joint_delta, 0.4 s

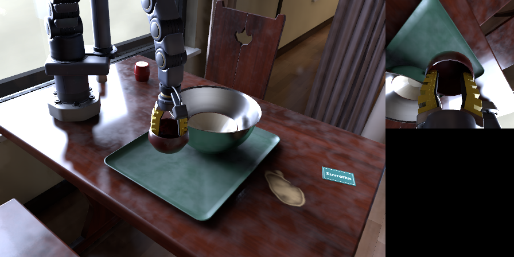R joints -27 15 -9 21 17 17 30, 372 268 156, 0 0 -100, 0 -100 0, 42. Camera 993 192 576, -82 17 -55, 16 98 7

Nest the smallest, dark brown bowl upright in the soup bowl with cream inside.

R426477471497554526586517
